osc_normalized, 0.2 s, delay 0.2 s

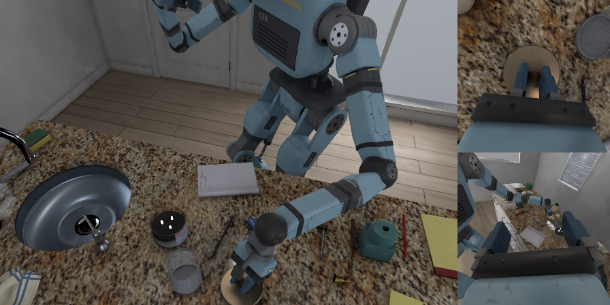R 448 -60 483, -15 99 -7, 91 17 38, 94. L 626 645 47, 50 14 -86, 26 -97 -1, 23. Camera 820 933 834, -34 -64 -69, -88 47 0

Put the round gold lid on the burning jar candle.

[0.000, 0.000, 0.000, 0.000, 0.000, 0.000, -1.00, -0.002, 0.001, 0.078, 0.000, 0.000, 0.000, 1.00]
